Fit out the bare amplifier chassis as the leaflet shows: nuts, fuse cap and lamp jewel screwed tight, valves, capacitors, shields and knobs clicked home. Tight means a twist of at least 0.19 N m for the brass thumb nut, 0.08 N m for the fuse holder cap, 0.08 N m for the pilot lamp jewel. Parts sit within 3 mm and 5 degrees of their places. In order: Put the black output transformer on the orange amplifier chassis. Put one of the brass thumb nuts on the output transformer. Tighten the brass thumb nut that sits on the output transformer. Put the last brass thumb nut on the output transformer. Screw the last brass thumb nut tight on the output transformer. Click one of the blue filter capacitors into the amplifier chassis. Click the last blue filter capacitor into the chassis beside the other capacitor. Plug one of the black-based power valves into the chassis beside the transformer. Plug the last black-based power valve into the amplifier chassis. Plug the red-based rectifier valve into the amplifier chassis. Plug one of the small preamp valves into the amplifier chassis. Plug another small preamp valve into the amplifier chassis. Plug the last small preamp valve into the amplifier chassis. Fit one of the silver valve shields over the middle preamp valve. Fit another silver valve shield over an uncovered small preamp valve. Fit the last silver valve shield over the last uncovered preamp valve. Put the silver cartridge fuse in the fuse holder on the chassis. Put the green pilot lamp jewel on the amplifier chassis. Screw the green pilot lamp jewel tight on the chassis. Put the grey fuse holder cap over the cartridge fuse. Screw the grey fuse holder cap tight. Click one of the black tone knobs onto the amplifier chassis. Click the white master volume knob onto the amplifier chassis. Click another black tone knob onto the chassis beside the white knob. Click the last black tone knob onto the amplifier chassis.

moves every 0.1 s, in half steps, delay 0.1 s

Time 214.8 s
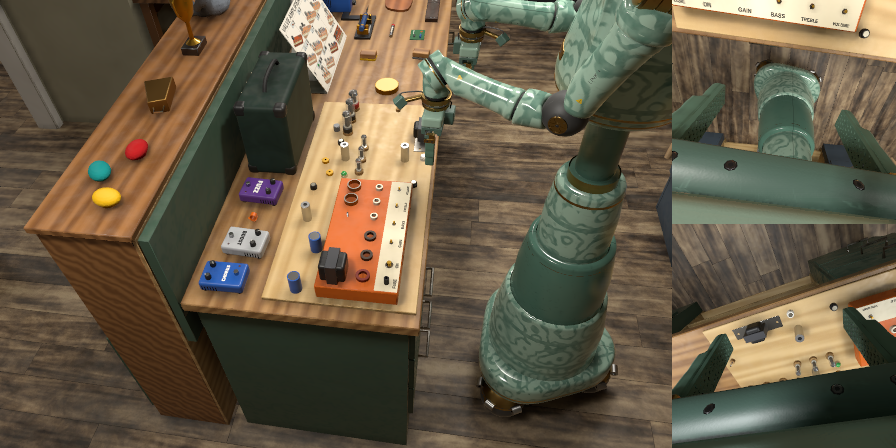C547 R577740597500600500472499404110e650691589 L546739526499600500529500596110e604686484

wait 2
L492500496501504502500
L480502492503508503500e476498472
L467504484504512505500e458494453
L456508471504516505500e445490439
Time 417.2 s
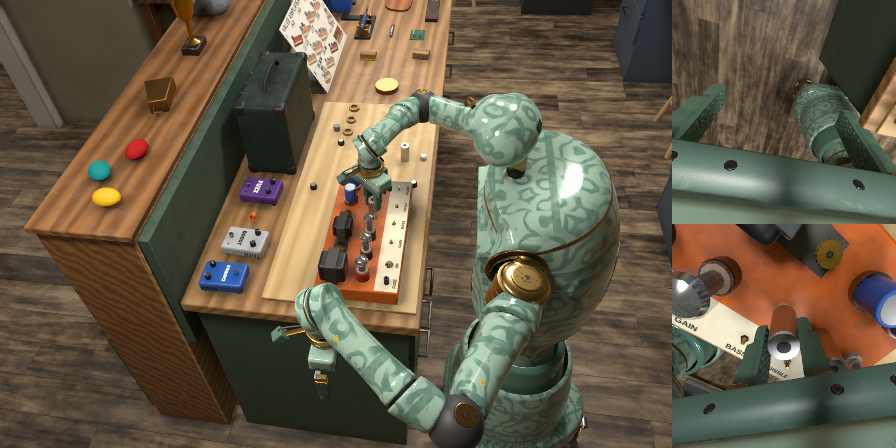C547 R506795534500600500438500578026e546754592 L479764390499600500519500598110e531732346

R501502502
hold
R498502501
R499502498
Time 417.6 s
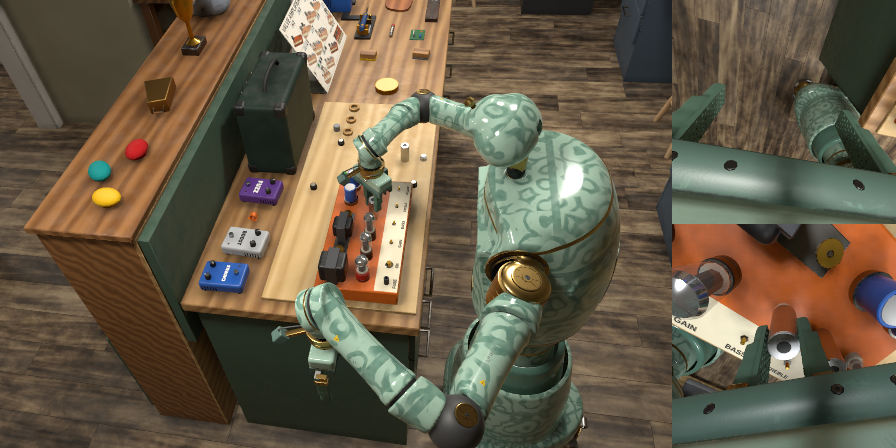C547 R506795534500600500438500578026e547754592 L479764390499600500519500598110e531732346

R501502497
hold
R503504501
hold
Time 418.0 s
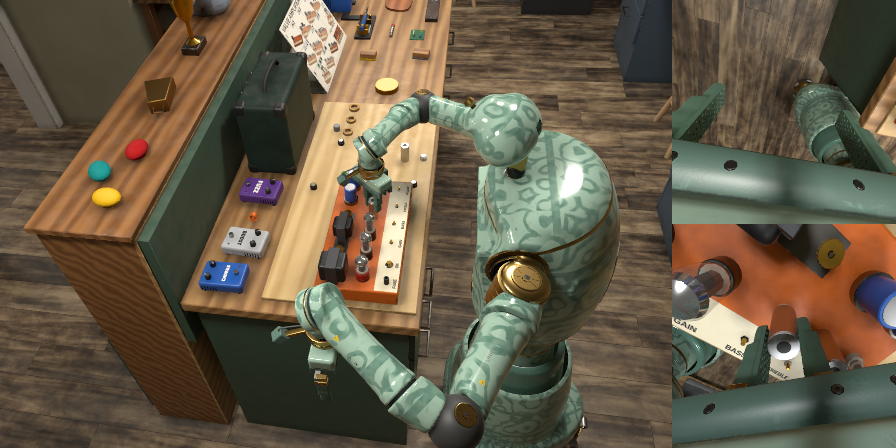C547 R506795534500600500438500578026e546754591 L479764390499600500519500598110e531732346

R501502502
R500502500
hold
hold
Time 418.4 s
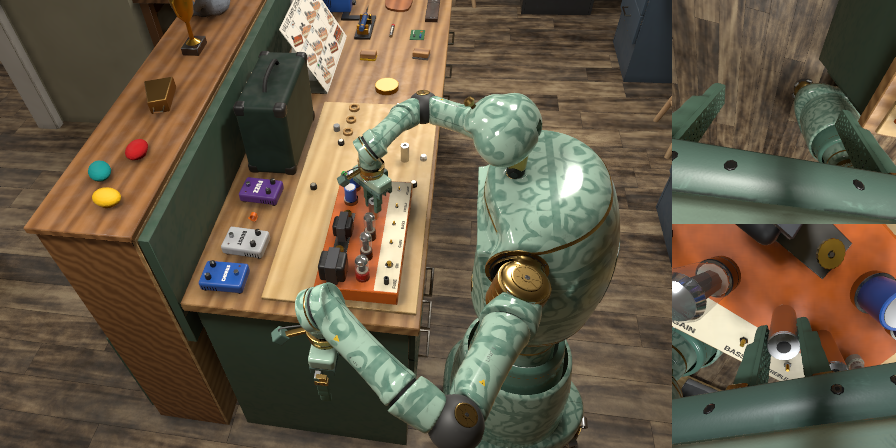C547 R506796534500600500438500578026e547755592 L479764390499600500519500598110e531732346

hold
R502504499
R502508499
R503510501
R501508502
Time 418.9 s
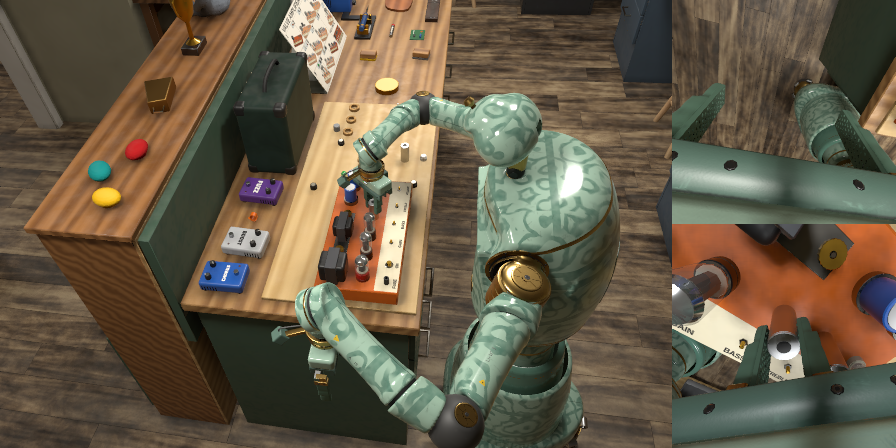C547 R506797534500600500438500578026e547756591 L479764390499600500519500598110e531732346

R501508502
R501506502
R501502502
R500498500
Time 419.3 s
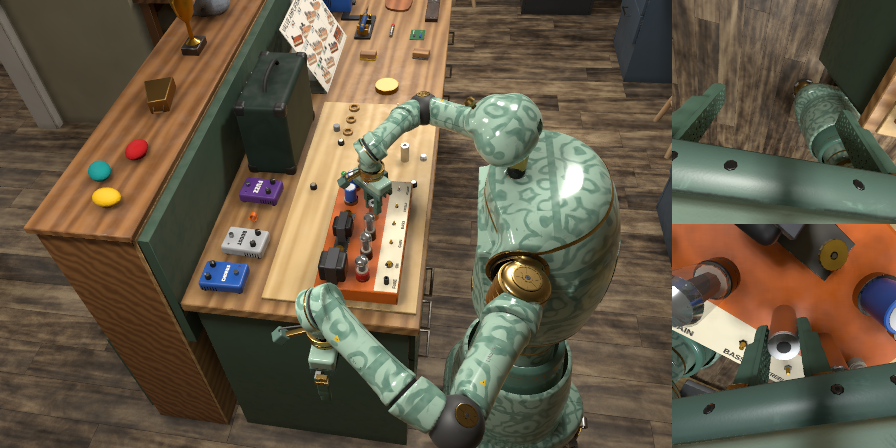C547 R506797534500600500438500578026e547756591 L479764390499600500519500598110e531732346

hold
hold
hold
R501498502500500500517
hold
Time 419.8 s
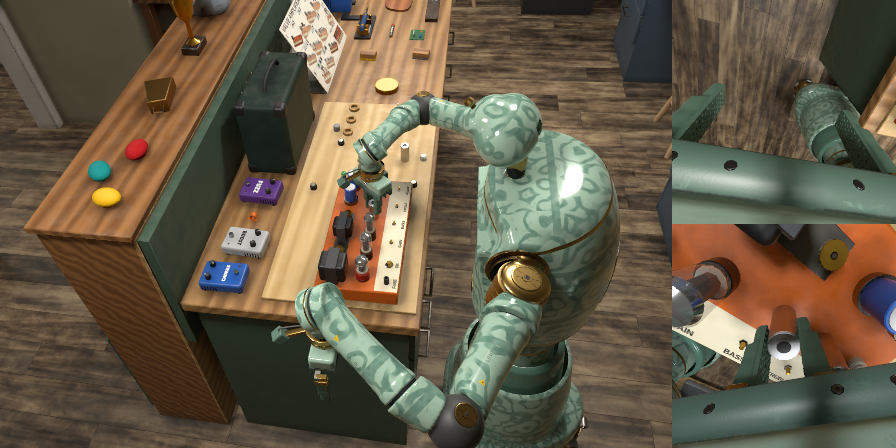C547 R506797534500600500438500578026e547756591 L479764390499600500519500598110e531732346

hold
R502498499
R502494499
R501472497
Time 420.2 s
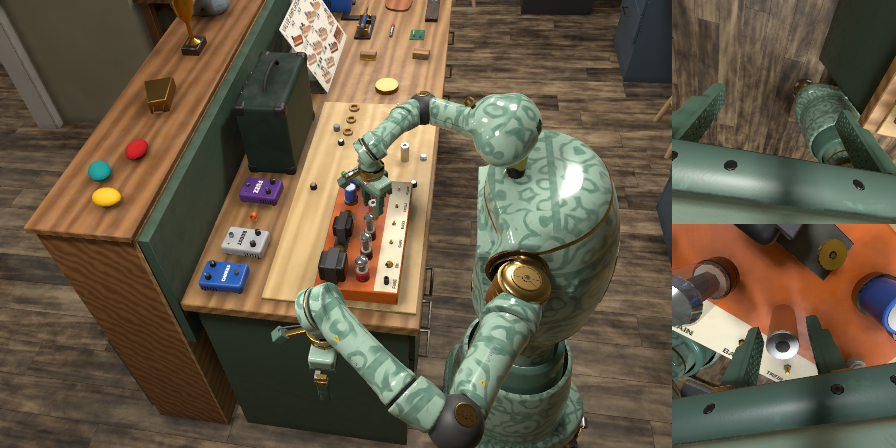C547 R506797534500600500438500578043e547756591 L479764390499600500519500598110e531732346

R499448498500500500505
R496442502
R494450505502500499500
R495472504
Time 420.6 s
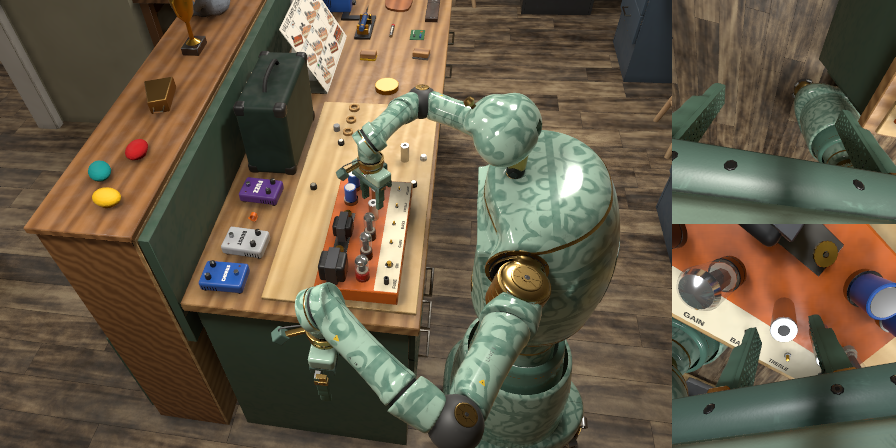C547 R506789534500600500438500578048e545749592 L479764390499600500519500598110e531732346

hold
hold
hold
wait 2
B501497497
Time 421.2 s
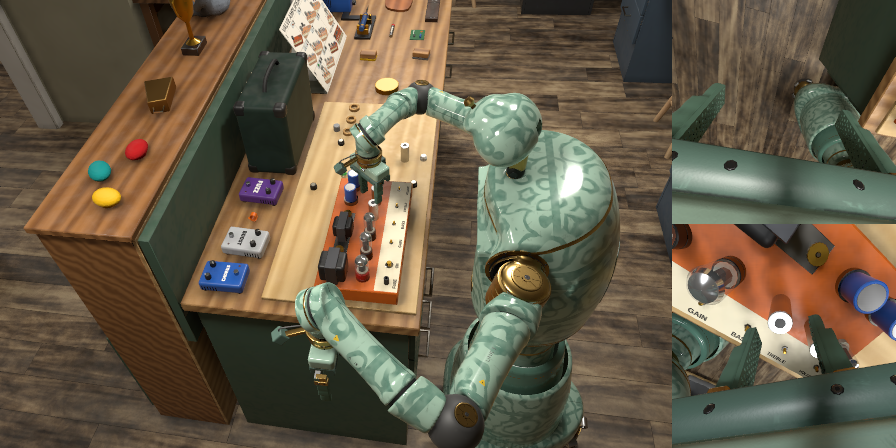C547 R505785534500600501438500578048e544746592 L479764390499600500519500598110e531732346

B502487489
B503473479
B505460468
B506450459
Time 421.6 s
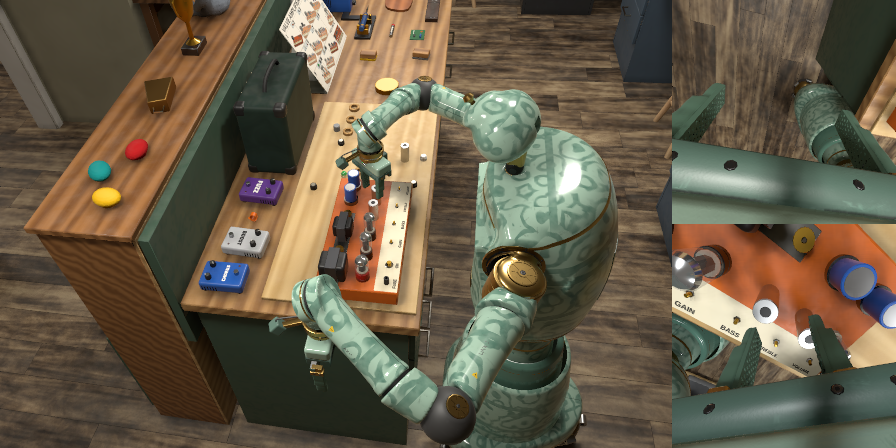C547 R507785542500600501440499580048e549746599 L477765399499600501522499598110e528732354

B506443454
B507439452
R504498502 B507439452
B506444456
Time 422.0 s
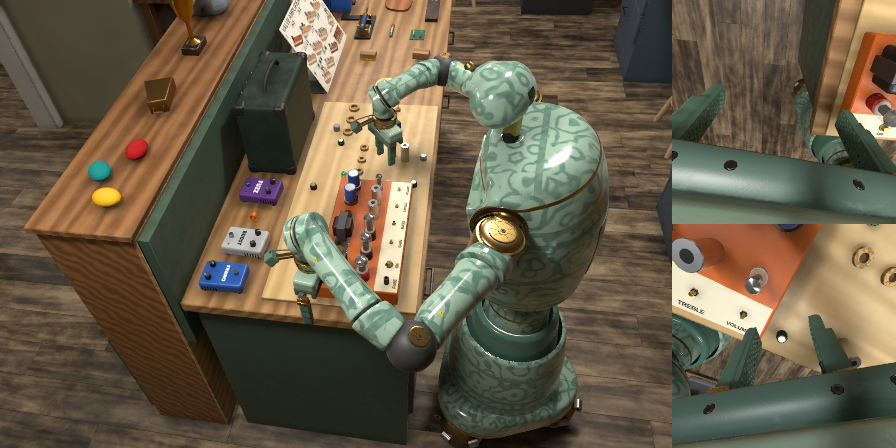C547 R520785578500600501451499587048e568746628 L471764440500600500534500594110e516732388

R502498496501500502500 B505453462
B504465472
B503478482
R499498496
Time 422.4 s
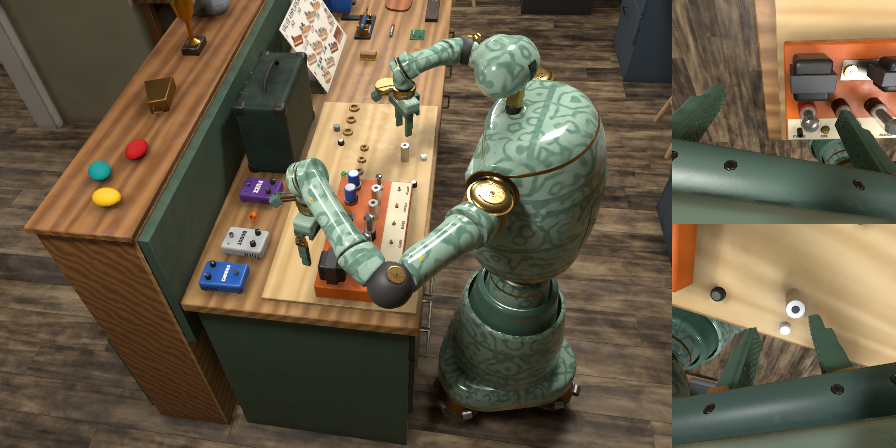C547 R535785607500600501461499592048e588746651 L472764476499600500544500590110e509732419

hold
hold
hold
hold
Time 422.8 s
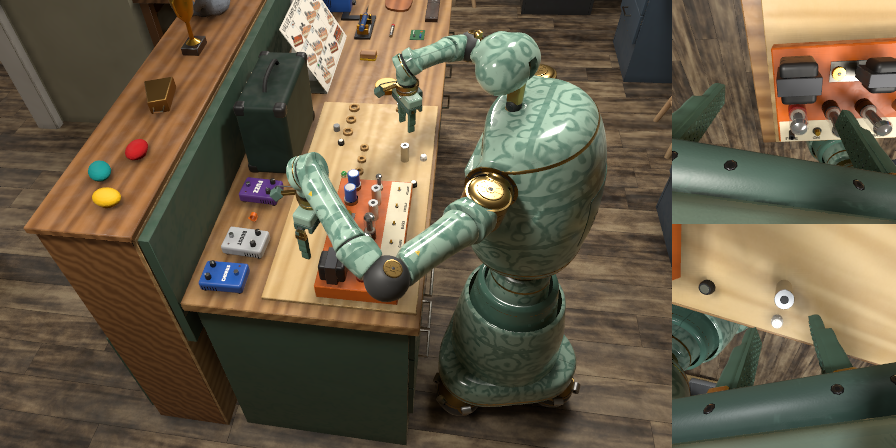C547 R537785609500600501462499593048e591746654 L471765479499600500545500589110e509732422

hold
hold
R497532497
R494564497
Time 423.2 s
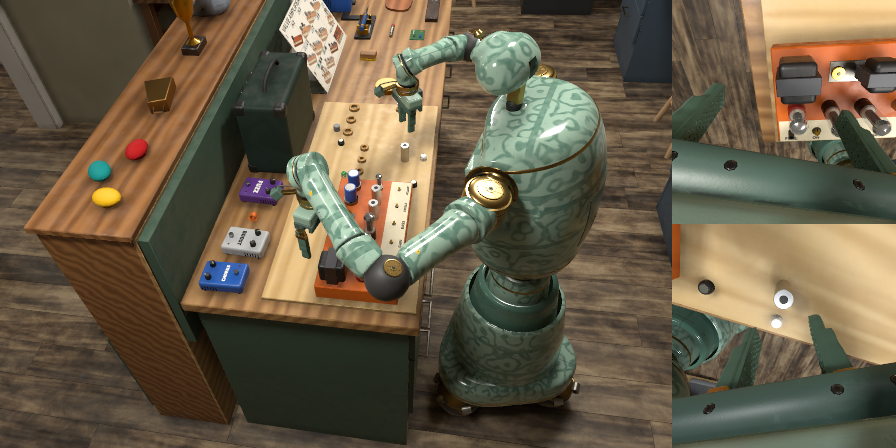C547 R537785610500600501462499593048e591746654 L471764479499600500545500589110e509732422

R494572497
R494556497
R497534497
R500518497
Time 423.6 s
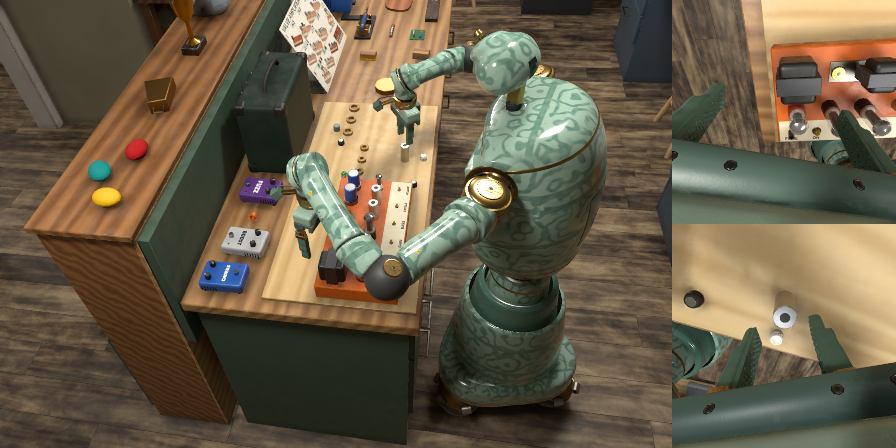C547 R536798609500600501462499593048e591756652 L471764479499600500545500589110e509732422

hold
hold
hold
hold
R501500501
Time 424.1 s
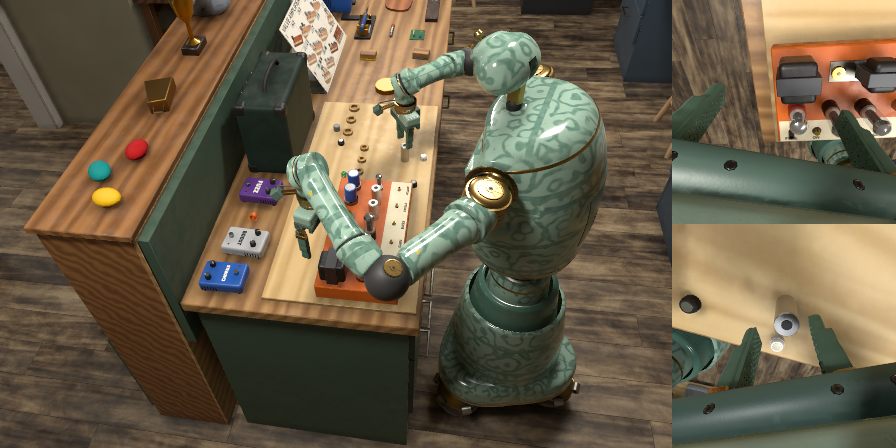C547 R535801609500600501462499593048e591758652 L471764479499600500545500589110e509732422

hold
hold
hold
R503522503
R503544503497500500500
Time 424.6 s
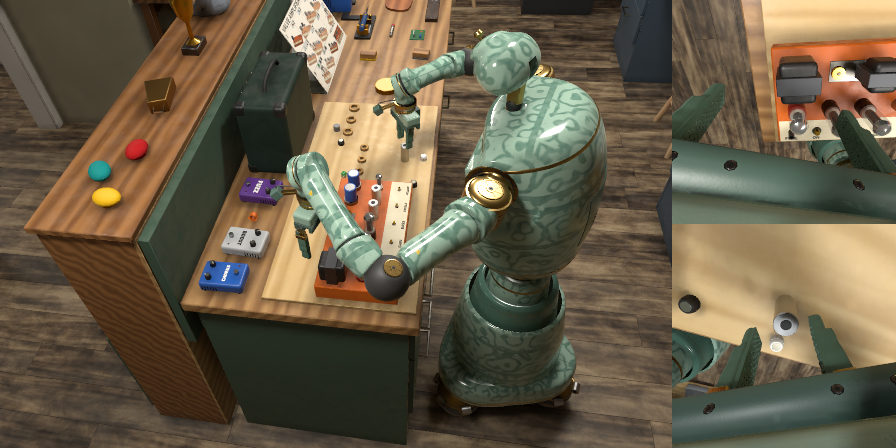C547 R535801609500600501462499593048e591758652 L471764479499600500545500589110e509732422

R501548501
R501536501
R501522499
R501510499
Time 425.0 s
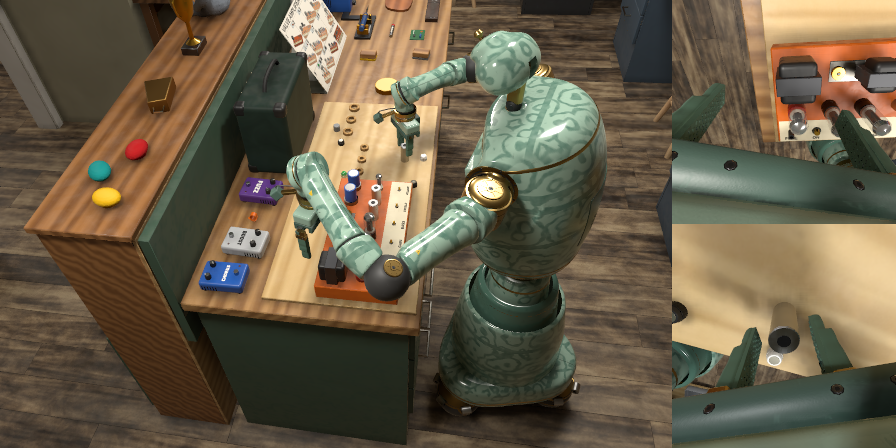C547 R536810609500600500462500593048e594764651 L471764479499600500545500589110e509732422

R501504501
hold
hold
R501498499500500500466
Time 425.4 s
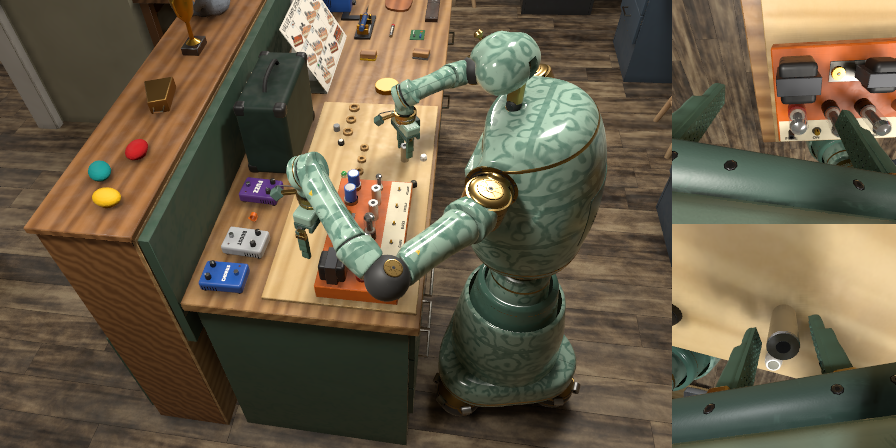C547 R536811610500600500462500593048e594765651 L471764479499600500545500589110e509732422

hold
hold
hold
hold
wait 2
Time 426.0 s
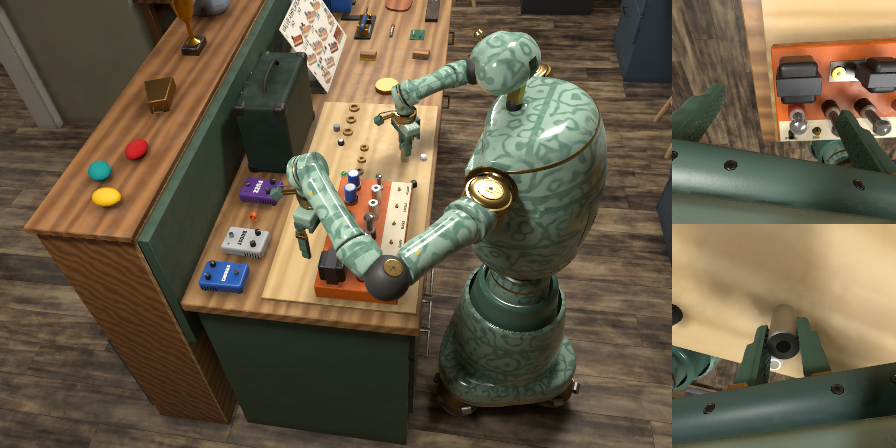C547 R536811610500600500462500593026e594765651 L471764479499600500545500589110e509732422

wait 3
R495472488
R489444473
R478420455
R469408442
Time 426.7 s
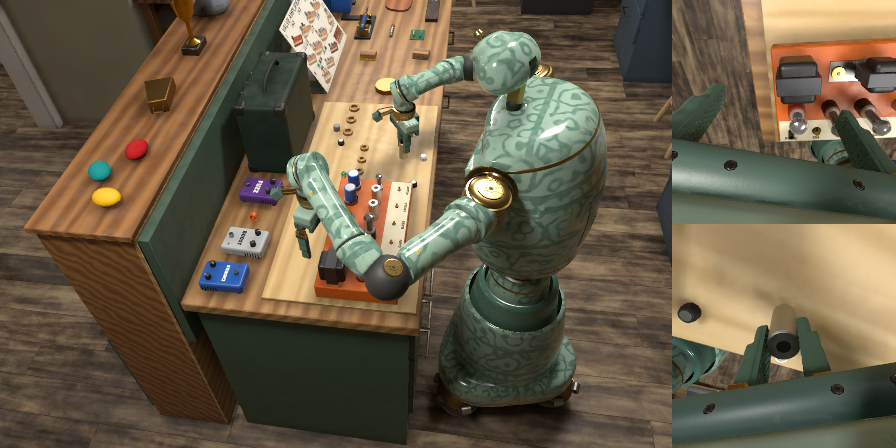C547 R534804606500600500462500593026e591761650 L471764479499600500545500589110e509732422

R465402434
R465402432500500500500
R468404435
R464408433500500500500
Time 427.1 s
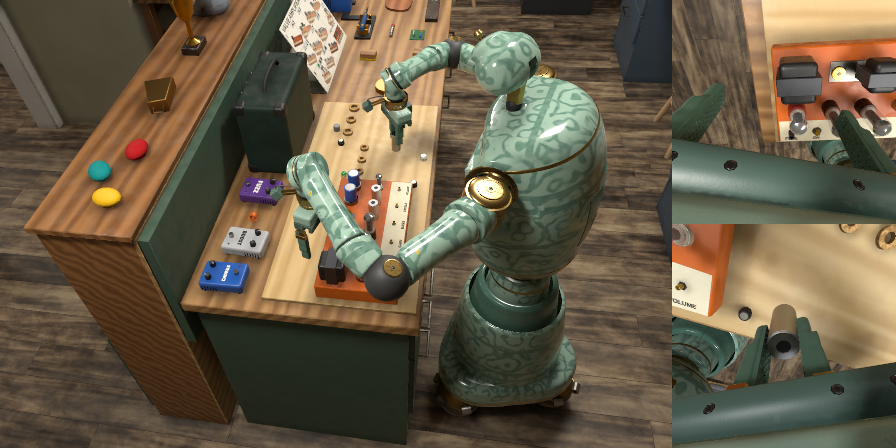C547 R527783592500600500462500593026e576745645 L471764479499600500545500589110e509732422

R458432417e431446433
R450464400
R450504400
R456532413
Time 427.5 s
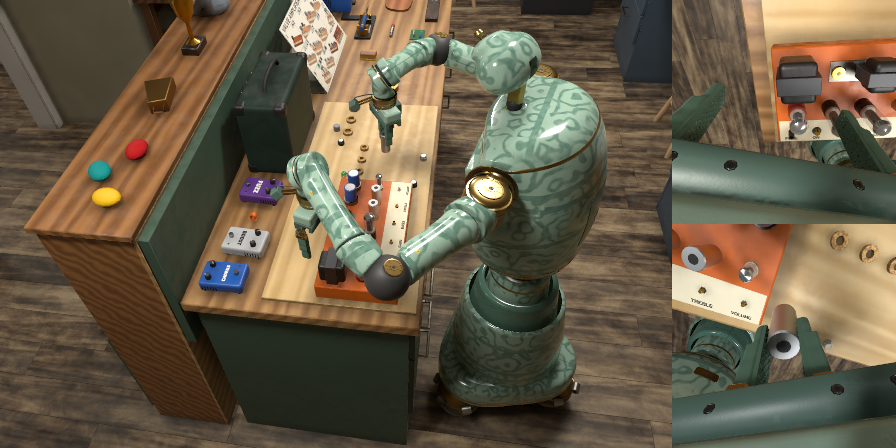C547 R517772574501600501462500593026e561733631 L471764479499600500545500589110e509732422

R473546443500500503500
R489542473
R498530491
R500516497
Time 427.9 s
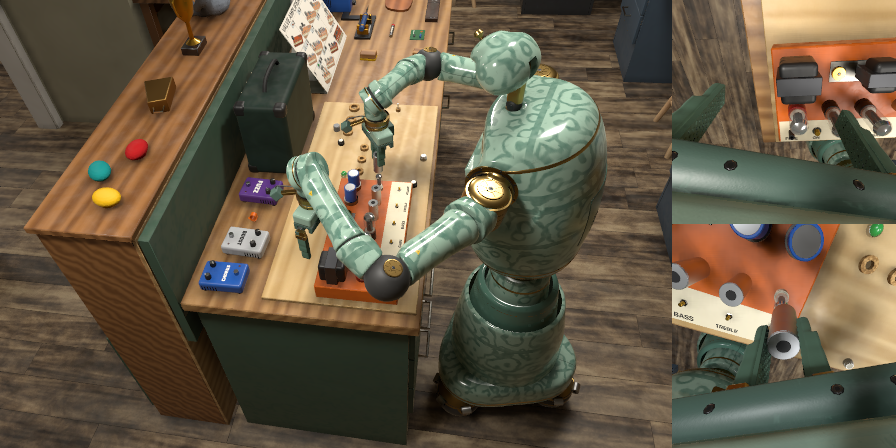C547 R512780563500600501462499593026e553738620 L471764479499600500545500589110e509732422

hold
hold
hold
R501506499
R503510497
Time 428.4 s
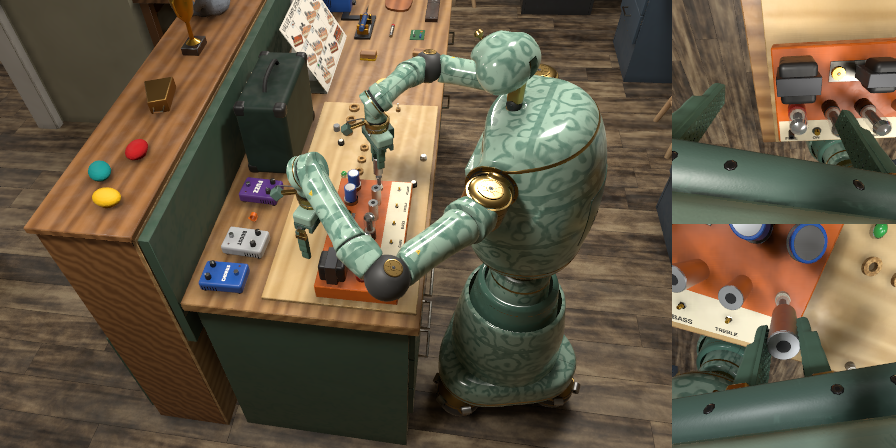C547 R512781563500600501462499593026e553740620 L471764479499600500545500589110e509732422

R503512497
R501512499
R501520499
R501528499
